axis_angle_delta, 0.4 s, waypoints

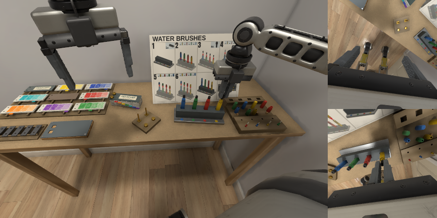R 383 -397 133, 0 0 -100, -46 -89 0, 8. L 403 -15 292, 0 0 -100, 0 -100 0, 110. Camera 114 -33 448, 65 -29 -71, -41 -91 0

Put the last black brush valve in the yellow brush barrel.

right position: 0.0 0.0 -1.0; rotation: 0.07 -0.06 -1.00 0.3; gripper: 0.1
left position: 0.0 0.0 0.0
